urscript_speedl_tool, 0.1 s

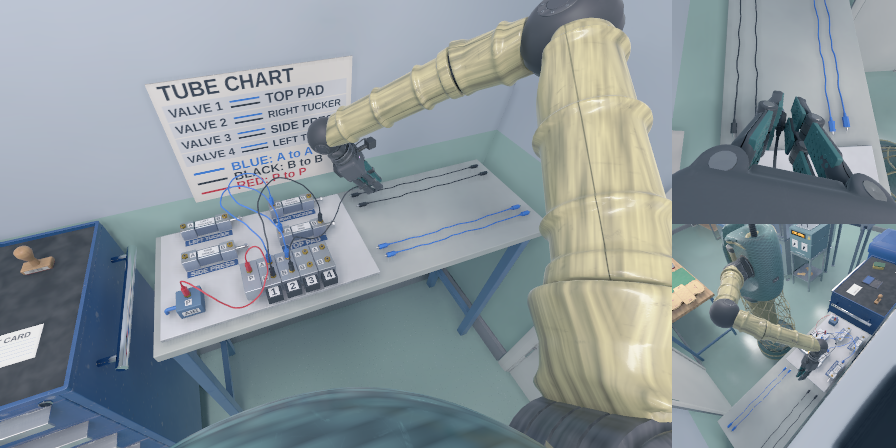R 105 606 724, 57 80 19, 6 19 -98, 14. Base. Head -18 47. Camera 764, 0 73 68, 100 0 0

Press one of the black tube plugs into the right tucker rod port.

speedl(in_tool([-0.102, -0.065, -0.177, -0.32, -0.76, 0.60]), a=5)
rq_move(255)
set_base([0.000, 0.000, 0.00])
set_head([0.00, 0.00])
